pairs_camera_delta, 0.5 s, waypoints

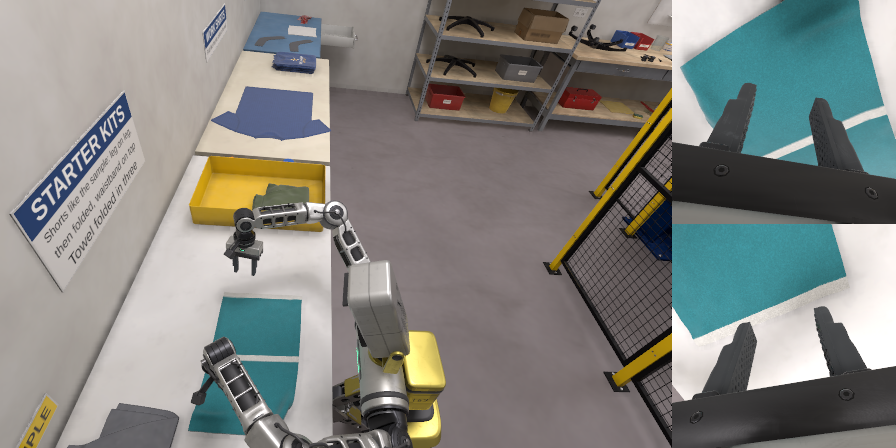R -312 157 1273, -13 81 57, -98 -18 4, 50. L -294 452 1008, -11 72 69, -74 -52 43, 46. Base. Camera 2010, 11 -72 -68

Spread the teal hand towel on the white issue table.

R: position x=+0 y=+0 z=+0 | L: position x=+29 y=+16 z=+14 rotation rx=-2.1 ry=+14.1 rz=+13.6 | base forward=+0 left=+0 turn_left=+0.0
